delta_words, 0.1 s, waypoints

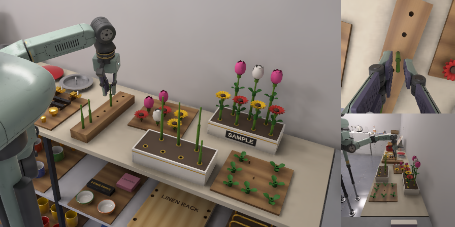R -197 688 1189, 2 99 14, 99 0 -16, 17. Base. Camera 799, 2 55 83, 100 -4 0

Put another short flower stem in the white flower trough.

R right 0 ccw 1 close 17
